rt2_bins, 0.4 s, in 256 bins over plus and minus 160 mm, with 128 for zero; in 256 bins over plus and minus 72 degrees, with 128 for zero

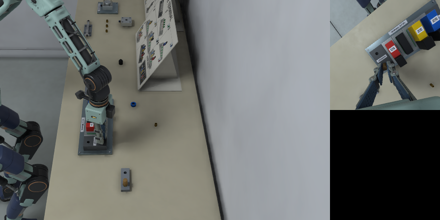R 422 -315 64, -1 1 -100, 57 82 0, 14. Camera 274 -1237 1157, 27 65 -71, 94 -32 7

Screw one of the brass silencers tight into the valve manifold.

0 128 128 128 128 128 128 201
